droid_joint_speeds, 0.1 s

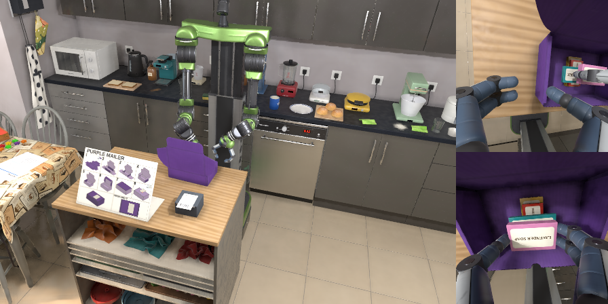R joints -17 15 94 37 -93 117, 532 -11 89, -1 0 -100, -4 -100 0, 70, tips 0 -43 145, 12 45 146, -12 44 146. L joints 7 0 114 53 -98 90, 515 152 125, 33 -19 -93, -6 -98 17, 40, tips 0 29 129, 12 -28 131, -12 -28 130. Torso joints 728. Base. Camera 2192 637 1249, -82 -22 -52, -28 96 4

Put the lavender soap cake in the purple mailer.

[0.00, -0.03, -0.13, 0.00, 0.13, -0.10, 0.56, 0.000, 0.000, 0.000, 0.000, 0.000, 0.000, 0.000, 0.000, 0.000, 0.00, 0.00, 0.00, 0.00, 0.00, 0.00, 0.68, 0.000, 0.000, 0.000, 0.000, 0.000, 0.000, 0.000, 0.000, 0.000, 0.000, 0.000, 0.000, 0.00]
